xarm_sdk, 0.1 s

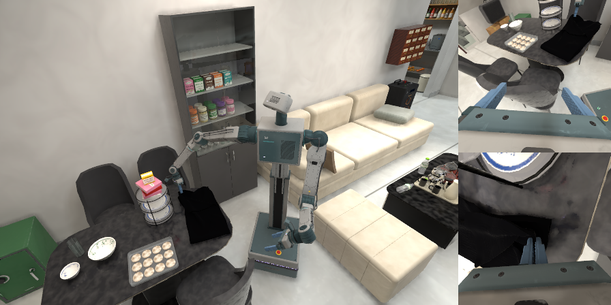R 180 -803 821, 27 27 -93, -53 -76 -37, 3. L 665 27 1059, 1 -83 -56, -94 19 -29, 110. Camera 1448 114 2162, -79 -28 -55, -28 96 -8
right.set_servo_cartesian([180.0, -803.4, 821.0, -158.1, -3.8, -36.3])
right.set_gripper_position(22)
left.set_servo_cartesian([665.0, 27.3, 1059.2, -153.0, -50.8, -123.0])
left.set_gripper_position(850)

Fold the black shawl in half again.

right.set_servo_cartesian([179.5, -817.8, 816.7, -155.9, -3.0, -42.9])
right.set_gripper_position(0)
left.set_servo_cartesian([665.0, 27.0, 1059.1, -152.9, -50.8, -123.1])
